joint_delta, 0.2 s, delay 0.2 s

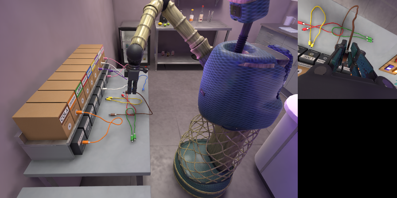R joints 138 24 52 113 -59 -62 70, 653 -11 1098, 12 0 -99, 2 100 0, 15. Torso joints 614. Base. Camera 675 780 1637, -12 -78 -61, -99 15 1

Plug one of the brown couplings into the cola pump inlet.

R555534559474568403405485 T501 B500500500
